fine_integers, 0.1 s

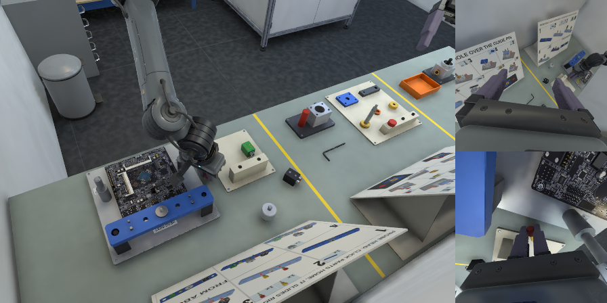R 256 -312 877, -9 22 -97, -93 -37 0, 15. L 495 107 1239, 32 -68 -66, -84 -53 15, 94. Base. Camera 618 -595 1563, -45 43 -79, 62 78 7
25618,-31232,87712,-24779,16719,3010,1459,49496,10724,123887,22072,-11209,8813,9400,0,0,0

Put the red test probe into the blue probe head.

25691,-31473,89223,-25056,16352,2205,0,49496,10720,123889,22073,-11209,8814,9400,-5,-1,0
